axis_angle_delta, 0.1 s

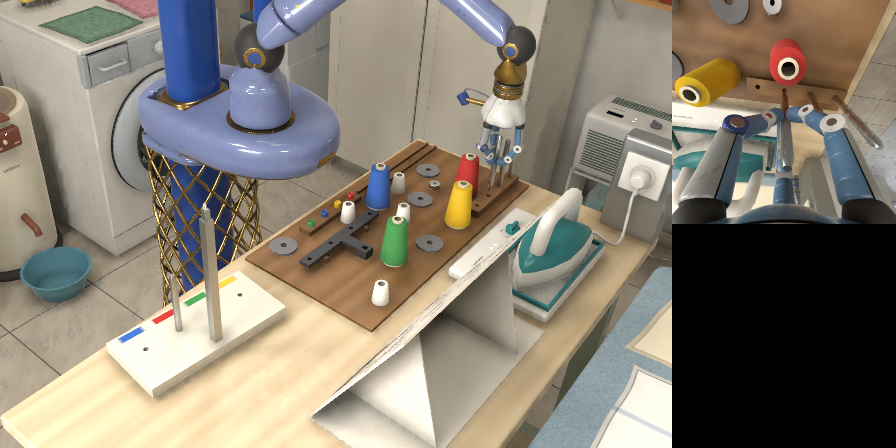R 577 169 123, 0 0 -100, 39 92 0, 6, tips 0 -9 146, 10 6 146, -11 6 146. Base. Camera 1094 -1110 916, -47 65 -59, 79 61 4

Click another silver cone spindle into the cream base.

position: 0.0 0.0 0.2; rotation: -0.25 0.94 -0.24 0.2; gripper: 0.0; thumb: 0.0 1.1 -0.6; index: -1.4 -0.8 -0.9; middle: 1.4 -0.8 -0.9
base: 0.0 0.0 0.0
